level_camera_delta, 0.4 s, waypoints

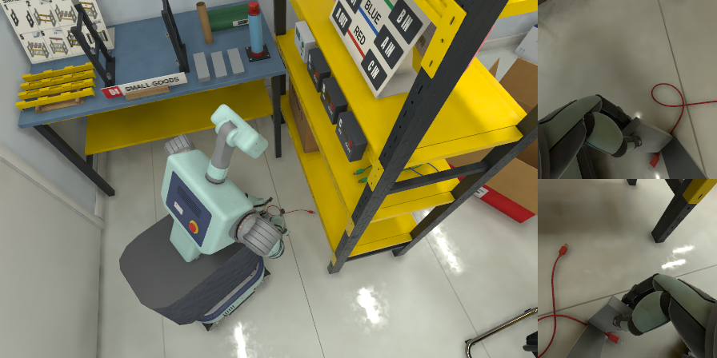R -1 1665 644, -24 83 51, 69 51 -51, 9, tips 13 27 104, 18 48 104, 4 50 104. L -102 1666 724, 46 85 -25, 64 -51 -57, 9, tips 13 -27 104, 17 -49 105, 4 -49 105. Base. Camera 1829, -4 86 50, 100 5 0

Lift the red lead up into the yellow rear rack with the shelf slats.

R499499501500499501491t504521492i499488495m500495498 L501499499499500499491t502480492i499511496m500506497 B500500500
